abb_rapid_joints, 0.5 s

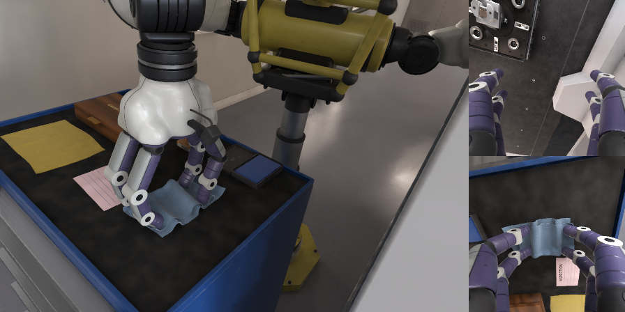R joints 106 5 -103 52 111 -91 67, 866 -50 25, -1 1 -100, 93 -37 -1, 77, tips 29 -52 235, 29 50 234, -29 50 234, -29 -53 234. L joints 2 114 3 87 -66 95 -92, 517 868 134, 0 0 -100, 0 -100 0, 202, tips 29 117 235, 29 -117 234, -29 -117 234, -29 117 234. Torso joints 547. Camera 1250 206 417, -79 -29 -54, -40 91 10
T_ROB_R: MoveAbsJ [106.3,4.8,-103.1,51.6,110.6,-91.1,67.0], vmax, fine, tool0;
T_ROB_R: g_MoveTo 76.8;
T_ROB_R: Set_thumb [29.4,-52.0,234.8];
T_ROB_R: Set_index [29.5,50.4,233.7];
T_ROB_R: Set_middle [-29.5,50.4,233.6];
T_ROB_R: Set_ring [-29.5,-53.2,234.3];
T_ROB_L: MoveAbsJ [1.9,113.8,2.5,87.2,-66.4,95.2,-91.5], vmax, fine, tool0;
T_ROB_L: g_MoveTo 201.7;
T_ROB_L: Set_thumb [29.5,116.9,234.5];
T_ROB_L: Set_index [29.5,-116.9,234.5];
T_ROB_L: Set_middle [-29.5,-116.9,234.5];
T_ROB_L: Set_ring [-29.5,116.9,234.5];
Set_torso [547.1];

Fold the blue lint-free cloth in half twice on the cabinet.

T_ROB_R: MoveAbsJ [105.8,4.6,-103.2,51.0,110.8,-91.3,66.6], vmax, fine, tool0;
T_ROB_R: g_MoveTo 96.6;
T_ROB_R: Set_thumb [29.4,-58.2,234.7];
T_ROB_R: Set_index [29.5,63.8,234.9];
T_ROB_R: Set_middle [-29.5,64.6,235.4];
T_ROB_R: Set_ring [-29.5,-58.6,235.2];
T_ROB_L: MoveAbsJ [1.7,113.9,2.7,87.1,-66.3,95.2,-91.5], vmax, fine, tool0;
